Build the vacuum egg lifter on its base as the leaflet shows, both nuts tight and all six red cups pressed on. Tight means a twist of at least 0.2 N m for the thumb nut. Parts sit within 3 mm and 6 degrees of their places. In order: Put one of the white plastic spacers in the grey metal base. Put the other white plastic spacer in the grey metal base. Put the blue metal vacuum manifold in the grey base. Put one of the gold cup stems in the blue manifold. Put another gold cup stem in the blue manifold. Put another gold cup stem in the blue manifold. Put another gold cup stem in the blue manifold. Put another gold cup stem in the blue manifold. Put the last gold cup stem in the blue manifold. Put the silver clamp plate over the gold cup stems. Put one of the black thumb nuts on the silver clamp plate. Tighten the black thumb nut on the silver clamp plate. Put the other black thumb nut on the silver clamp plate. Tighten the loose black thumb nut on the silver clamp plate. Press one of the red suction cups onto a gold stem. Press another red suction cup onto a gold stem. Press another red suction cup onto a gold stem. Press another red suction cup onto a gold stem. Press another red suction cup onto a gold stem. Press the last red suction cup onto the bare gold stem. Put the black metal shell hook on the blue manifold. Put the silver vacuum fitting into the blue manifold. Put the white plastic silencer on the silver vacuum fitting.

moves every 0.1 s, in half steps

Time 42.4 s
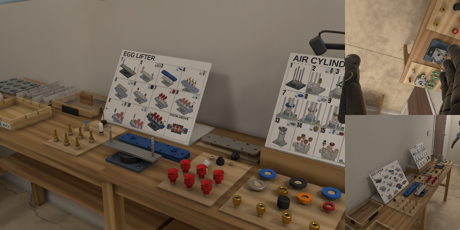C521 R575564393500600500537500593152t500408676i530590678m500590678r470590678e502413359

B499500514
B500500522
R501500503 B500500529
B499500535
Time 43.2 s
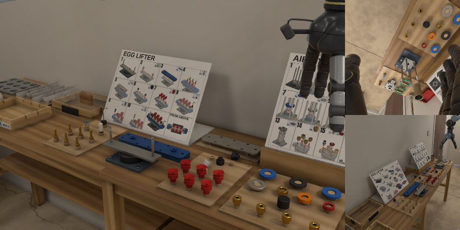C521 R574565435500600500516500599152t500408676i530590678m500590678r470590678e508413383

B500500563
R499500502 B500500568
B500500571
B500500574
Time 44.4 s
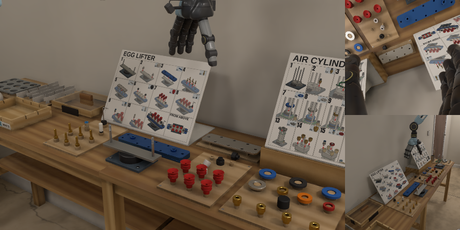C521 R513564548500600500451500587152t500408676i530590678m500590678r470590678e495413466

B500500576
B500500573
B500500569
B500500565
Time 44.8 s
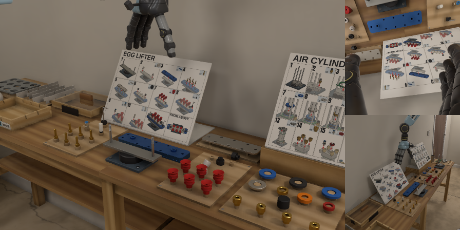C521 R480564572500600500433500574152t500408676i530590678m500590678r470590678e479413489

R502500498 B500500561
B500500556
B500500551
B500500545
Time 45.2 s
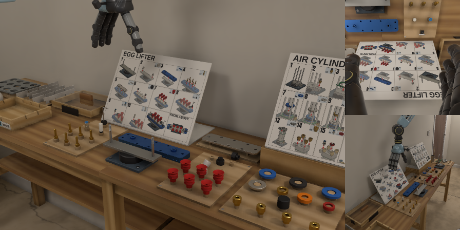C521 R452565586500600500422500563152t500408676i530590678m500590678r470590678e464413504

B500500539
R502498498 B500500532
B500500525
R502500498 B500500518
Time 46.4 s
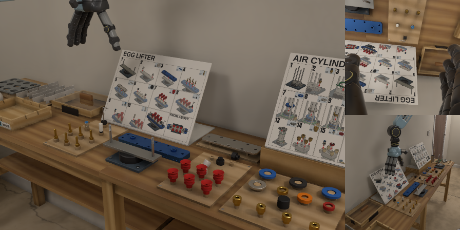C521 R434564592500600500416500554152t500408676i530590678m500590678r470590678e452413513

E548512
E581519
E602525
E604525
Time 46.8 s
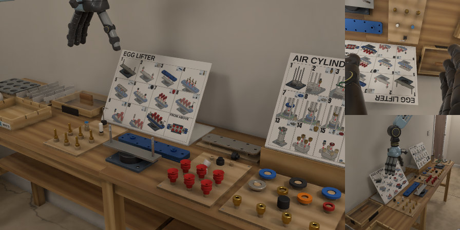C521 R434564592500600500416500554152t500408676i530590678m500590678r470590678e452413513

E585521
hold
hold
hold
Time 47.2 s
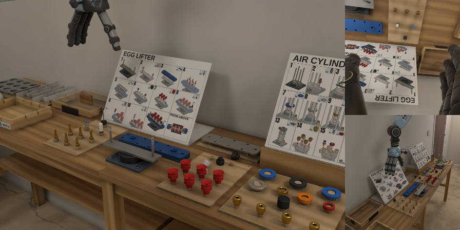C521 R434564592500600500416500554152t500408676i530590678m500590678r470590678e452413513

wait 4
Ri500501500r500501500
Ri500508497r500508497
Ri500517491r500517491
Ri500528483r500528483
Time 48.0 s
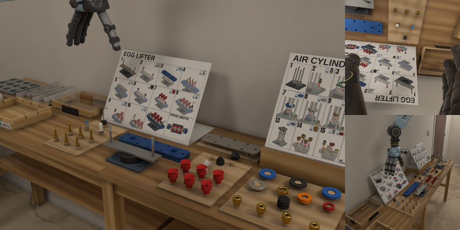C521 R434564592500600500416500554152t500408676i530598675m500590678r470598675e452413513

hold
Ri500515488r500515488
Ri500508493r500508493
hold
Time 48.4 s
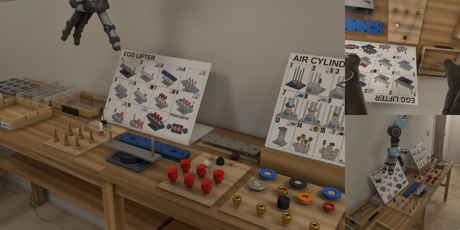C521 R434564592500600500416500554152t500407676i530622659m500590678r470622659e452413513

hold
R505502490t500501500m500499500
R508506479t500505502i500498502m500492503r500498502
R514512465t500501500i500499500m500499500r500499500
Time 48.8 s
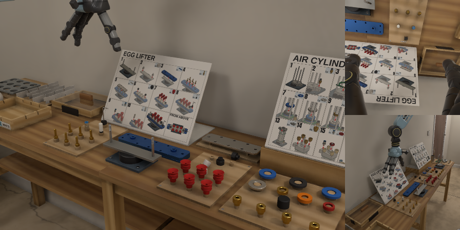C521 R434565590500600500416500554152t500409676i530625657m500588679r470625657e453412512

R519516455t500503499m500498499
R525522439t500506499i500501499m500496498r500501499
R531526428t500509499m500492499
R534528419t500510500m500491500
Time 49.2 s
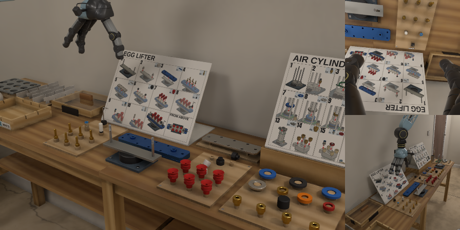C521 R440570577500600500416500554142t500416676i530625656m500581678r470625656e456409508

R533528418t500509500m500495500
R534528416t500508500m500495500
R534528419t500506500m500493500
R535528421t500506500m500491500
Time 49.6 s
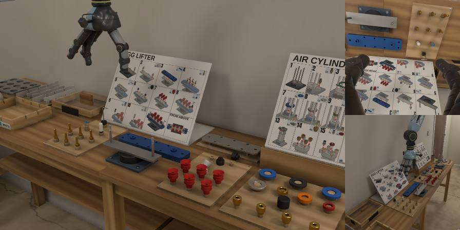C521 R447576560500600501416500554124t500426676i530625657m500573678r470625657e459406504

R535528421t500506500m500489500e519498482
R535530423t500507499m500489500
R532530426t500507499m500489500
R529526435t500507500m500489500
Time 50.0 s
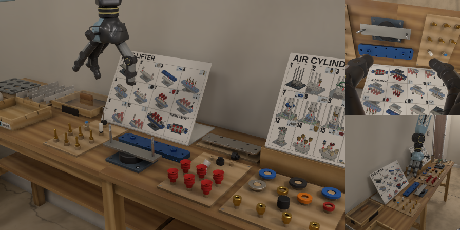C521 R454582543500600501416500554103t500434676i530625657m500560678r470625657e462406500

R522522447t500507500m500495500
R516516461t500508500m500495500
R508510473t500508500m500496500
R505504487t500501500m500494500
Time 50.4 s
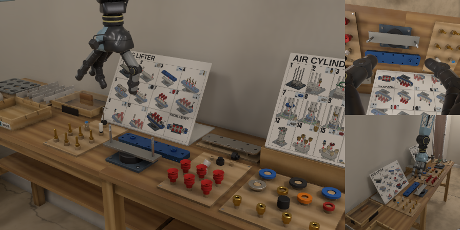C521 R458586535500600500416500554087t500442676i530625657m500552678r470625657e463406500

Rt500509500i500495505m500481498r500495505
Rt500499500i500500501m500499500r500500501
Rt500501499m500505500
R501500499t500503500m500508501
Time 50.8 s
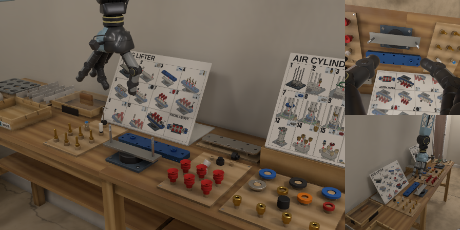C521 R458586534500600500416500554079t500444676i530624658m500546678r470624658e463406501

R509500497t500504500i500501499m500504500r500501499
R517502495t500501500m500501500
R531506490t500501500m500499500
R546510485t500504500i500501499m500492500r500501499
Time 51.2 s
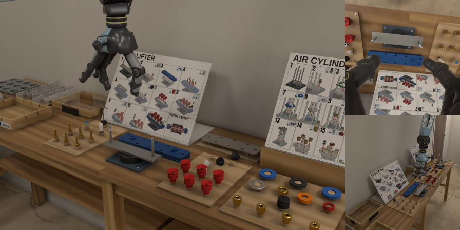C521 R461587533500600500416500554080t500447676i530623659m500550678r470623659e466407499

R563512480t500501500i500502498m500499500r500502498
R574514474t500504500i500502498m500498500r500502498
R579516473t500505499i500501499m500493499r500501499
R579516473t500511499i500498502m500483498r500498502
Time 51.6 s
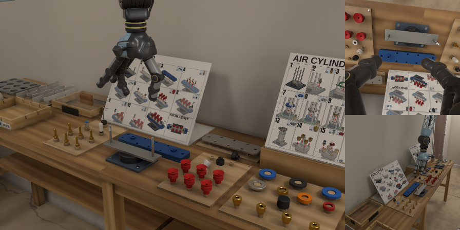C521 R476590528500600500416500554071t500450676i530622659m500545678r470622659e477411490

R579516473t500502500i500503498m500499500r500503498
R579516473t500502501m500503501e557528441
R582516473t500501501
R579518473t500502500m500501500
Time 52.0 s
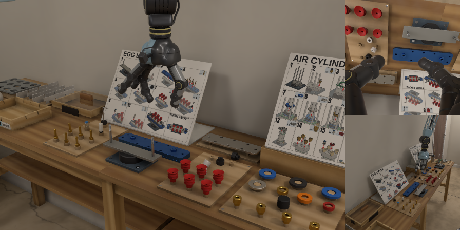C521 R491593523500600500416500554063t500455676i530623658m500541678r470623658e490418477

R577520474m500497500
R576524476t500505499i500497503m500491499r500497503
R576532473t500501500i500501500m500500501r500501500
R573540473m500503500
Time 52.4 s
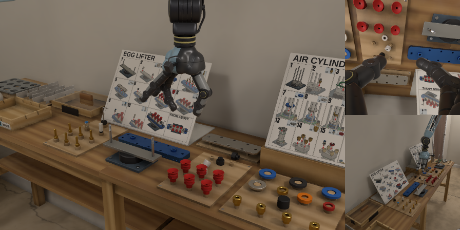C521 R510599517500600500416500554055t500458676i530624658m500536678r470624658e499426467

R569542477i500501499r500501499
R564542478
R557538482
R549530485i500502498r500502498
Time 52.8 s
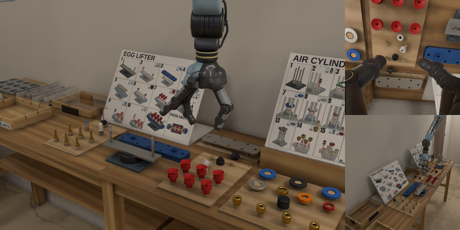C521 R524608512499600500416500554060t500457676i530623659m500541678r470623659e506437459

R534520490
R521514494e510520488
hold
hold
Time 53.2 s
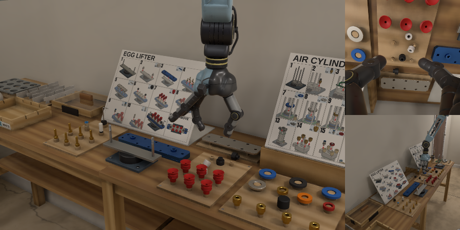C521 R529611510500600500416500554060t500457676i530623659m500541678r470623659e508442456

R499500501
hold
R500500500
hold
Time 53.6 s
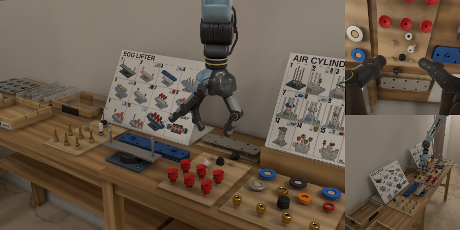C521 R529611511500600500416500554060t500457676i530623659m500541678r470623659e508442456

R497504500500502500500t500501500i500502498m500498500r500502498
R494510500500504500500t500506499i500500499m500491499r500500499
R486520499500508500500t500503500i500502498m500497500r500502498
R480532496500512500500t500501500m500499500
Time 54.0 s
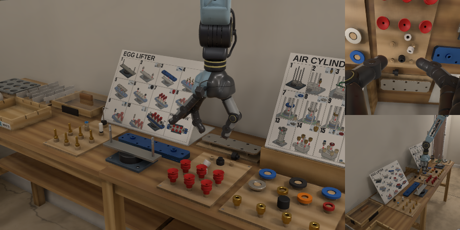C521 R528613510500600500418500557052t500460675i530620661m500535678r470620661e508443458

R479540495500516500500t500509499i500503498m500487498r500503498
R478544494500518500500t500501500i500504496m500499500r500504496
R480548494500518500500t500503501m500498501
R485550495500512500500t500504500m500499501
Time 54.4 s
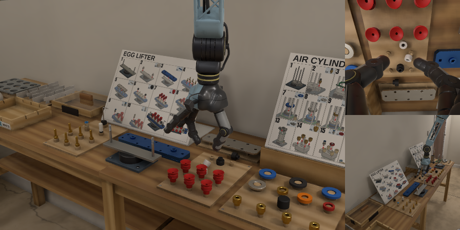C521 R523623509500600500426500567045t500463676i530623658m500532678r470623658e506448464

R492550497500508500500t500504500
R493550496m500496499
R497540497t500510497i500496504m500484495r500496504
R500528500t500502500i500501500m500500501r500501500
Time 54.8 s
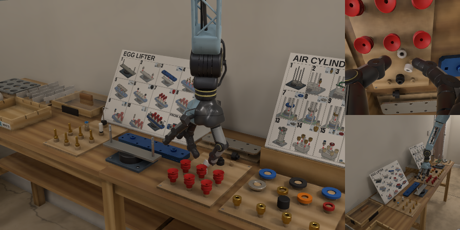C521 R522633509499600500428499570033t500469675i530624657m500525676r470624657e506457467

R500516500t500506499i500498502m500494499r500498502
Rt500498501i500501499m500508502r500501499
Rt500498501i500502498r500502498
Rt500497501
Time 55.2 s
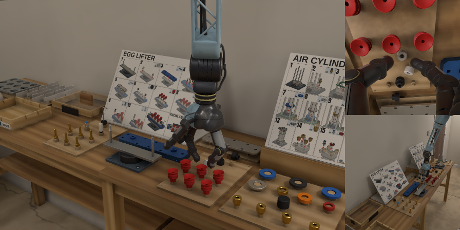C521 R522635509499600500428500570033t500471675i530622660m500527677r470622660e506459468

hold
R500502500
R501506501
R501510501
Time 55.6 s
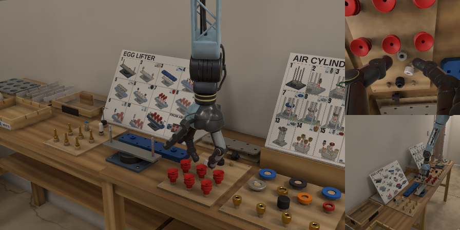C521 R522635509500600500428500569036t500469676i530622659m500529678r470622659e506459468

R501512501
R500512500
R499510499
R499510499
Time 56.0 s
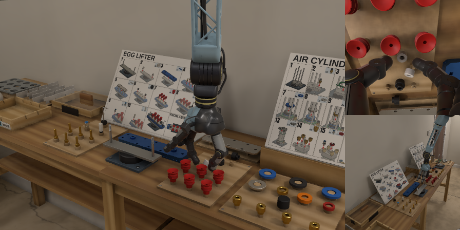C521 R522638509499600500428500569036t500469676i530622659m500529678r470622659e506462468

R499510501
R500512503
R501512501
R500510500
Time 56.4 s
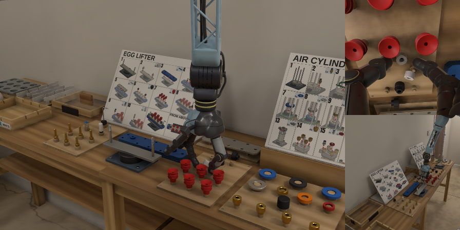C521 R522640509500600500428500569036t500469676i530622659m500529678r470622659e506464469

R500508500
R500506500
hold
R500502500
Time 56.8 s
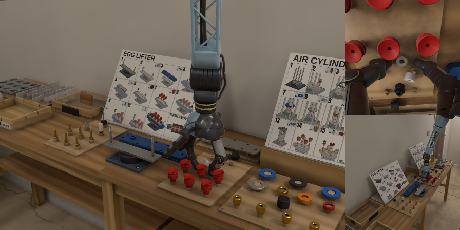C521 R522642509500600500428500569036t500469676i530622659m500529678r470622659e506465469

R499502501
R499502501
R500502500
hold
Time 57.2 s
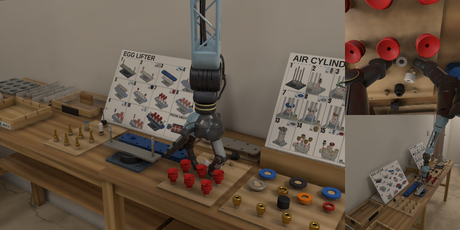C521 R522642509500600500428500569036t500469675i530622659m500529678r470622659e506466469

R500500500
hold
Rt500499501
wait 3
Rt500502500i500502498m500499500r500502498
Rt500501500m500500501
Rt500504499i500501499m500496499r500501499
Rt500507498i500497502m500491498r500497502
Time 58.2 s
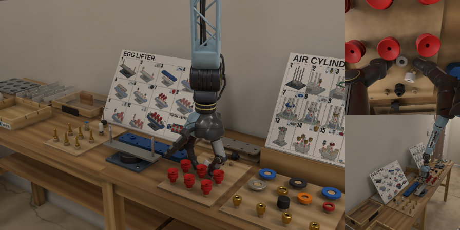C521 R522642509500600500428500569032t500471676i530621660m500527678r470621660e506465469

Ri500493505r500493505
Rt500505499i500492506m500493499r500492506
Ri500496503m500498500r500496503
Rt500498502i500514489m500503502r500514489
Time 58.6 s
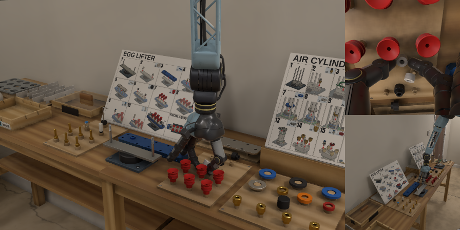C521 R522642509500600500428500569020t500476674i530609670m500520676r470609670e506466469

Rt500498501m500502501
Rt500502500i500511491m500496499r500511491
Rt500505499i500499501m500492498r500499501
Ri500493506r500493506
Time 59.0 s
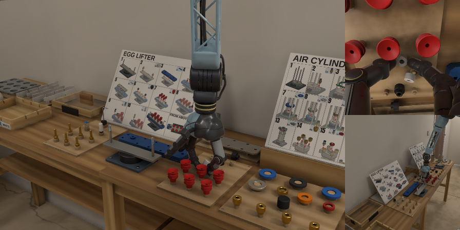C521 R522642509500600500428500569018t500477675i530619662m500518677r470619662e506466469

Rt500505499i500491507m500494499r500491507
R499498499i500492506r500492506
R497494500i500494504m500494498r500494504
R499488501t500505499m500493498
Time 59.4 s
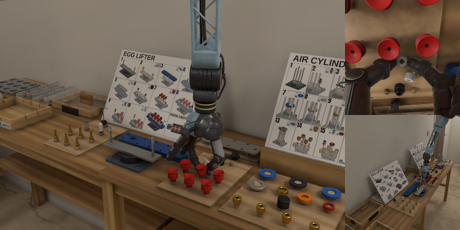C521 R522641509500600500428500569017t500478675i530609669m500518677r470609669e506465469

R499480501i500498501r500498501
R499474499i500496502r500496502
R499464499i500495503m500492498r500495503
R499456501i500494503r500494503
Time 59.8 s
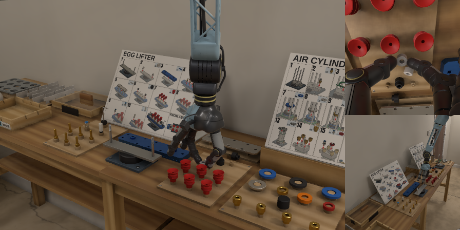C521 R522635509500600500428500569017t500478676i530604672m500518677r470605672e506460469

R491452503i500495503r500495503
R486452505
R473456509i500496502r500496502
R460462513i500498501r500498501
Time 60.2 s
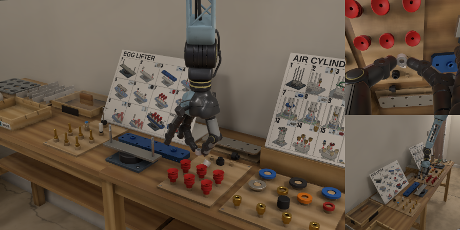C521 R517625511500600501428500569017t500478676i530599675m500518678r470599675e504449471

R453468517
R450470517i500499500r500499500
R447470514
R446470515
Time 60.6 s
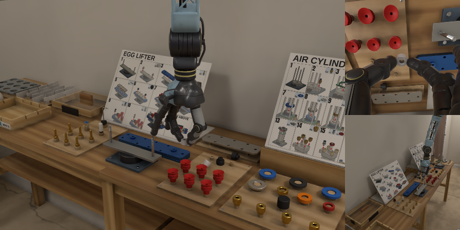C521 R506619514500600501428500570017t500478676i530598675m500518678r470598675e498440479

R443472515i500497501r500497501
R446474515
R446478515
R449486515
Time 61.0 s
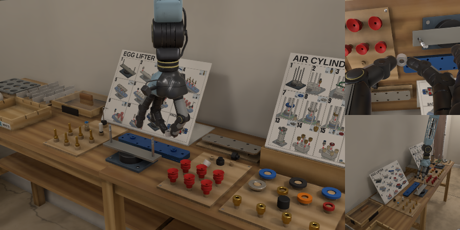C521 R495613517500600500428500570017t500478676i530595676m500518678r470595676e489433489

R451496515
R456504514
R464508511
R471508510
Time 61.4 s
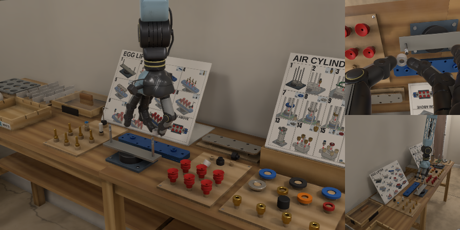C521 R486614520500600500428500570017t500478676i530595676m500518678r470595676e481431498

R480506505
R487504504
hold
R499500501
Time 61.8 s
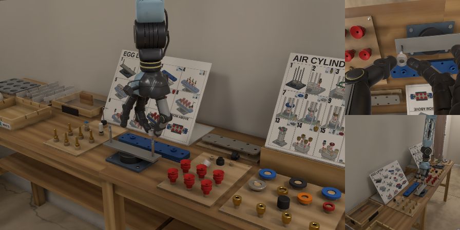C521 R484615521500600500428500570017t500478676i530595676m500518678r470595676e479432501

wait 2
R500502500
R500504500
R501508499
R501508499
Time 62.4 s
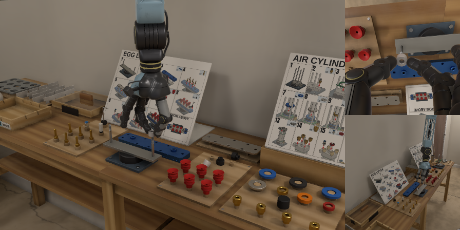C521 R484616521500600500428500569017t500478676i530595676m500518678r470595676e479433501

R499506499
R500506500
R500506500
R501504499
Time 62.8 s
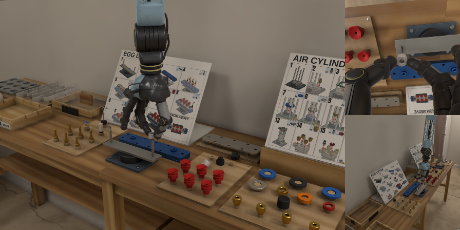C521 R484617521500600500428500569017t500478676i530595676m500518678r470595676e479434502

R500504500
R500506500
R500508500
R500510500
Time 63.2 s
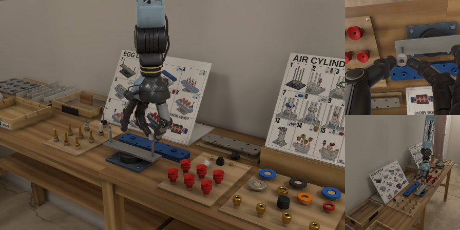C521 R484619521500600500428500569017t500478676i530595676m500518678r470595676e479435502

R500512500
R499510499
R499510499
R500510500
